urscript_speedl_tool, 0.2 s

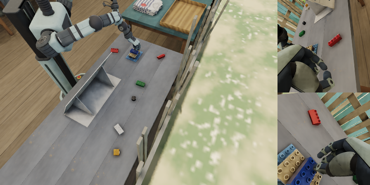R -16 865 932, 0 100 0, 89 0 -46, 3, tips 13 35 105, 20 60 105, 5 43 106, -8 34 55. L -191 816 1171, 0 100 0, -18 0 98, 0, tips 15 -31 90, 15 -48 92, 6 -36 62, -8 -34 55. Base. Camera 945, 1 86 52, 100 -1 0

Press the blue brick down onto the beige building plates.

speedl(in_tool([-0.002, 0.017, 0.024, 0.00, 0.00, 0.00]), a=5) # right
rq_move(254) # right
set_thumb([0.000, 0.000, 0.000]) # right
set_index([0.000, -0.015, 0.000]) # right
set_middle([0.000, 0.000, 0.000]) # right
set_ring([0.000, 0.000, 0.000]) # right
speedl(in_tool([0.000, 0.000, 0.000, 0.00, 0.00, 0.00]), a=5) # left
rq_move(253) # left
set_thumb([0.000, 0.000, 0.000]) # left
set_index([0.000, 0.000, 0.000]) # left
set_middle([0.000, 0.000, 0.000]) # left
set_ring([0.000, 0.000, 0.000]) # left
set_base([0.000, 0.000, 0.00])
